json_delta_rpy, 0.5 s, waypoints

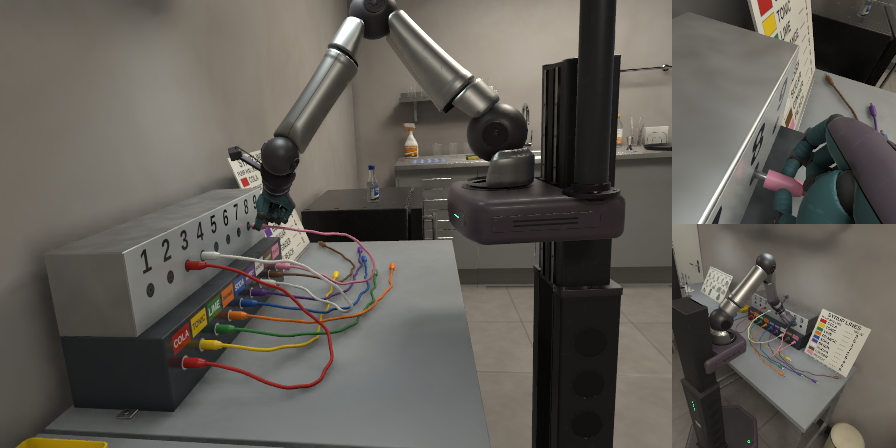R 584 -108 164, 43 -6 -90, -13 -99 0, 2, tips 17 34 106, 18 58 108, 6 45 63, -10 43 56, -22 42 51. Base. Camera 319 1025 416, 7 -97 -21, -100 -6 -7

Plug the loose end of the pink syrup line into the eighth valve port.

{"arm": {"position": {"x": 9.4, "y": -0.6, "z": 2.8}, "rotation": {"roll": 0.1, "pitch": 0.0, "yaw": -3.6}, "grip": 0.00, "thumb": {"thumb_x": 3.1, "thumb_y": 15.5, "thumb_z": -9.2}, "index": {"index_x": 4.1, "index_y": -17.0, "index_z": -10.7}, "middle": {"middle_x": 0.0, "middle_y": -0.7, "middle_z": -0.1}, "ring": {"ring_x": -0.5, "ring_y": -0.5, "ring_z": 0.5}, "little": {"little_x": 0.4, "little_y": 0.0, "little_z": 0.0}}, "base": {"forward": 0.1, "left": 0.0, "turn_left": 0.0}}
